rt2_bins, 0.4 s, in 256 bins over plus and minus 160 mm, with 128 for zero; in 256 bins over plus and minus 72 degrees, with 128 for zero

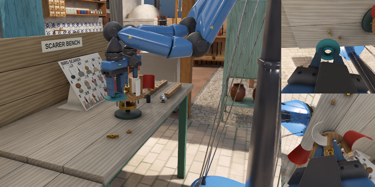R 532 130 193, 0 2 -100, 86 52 1, 34. L 530 370 205, 0 0 -100, -42 -91 0, 40. Base. Camera 241 1270 464, 20 -94 -27, -98 -20 -2

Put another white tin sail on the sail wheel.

0 128 125 161 128 128 127 163 128 128 128 128 128 128 175 128 128 128
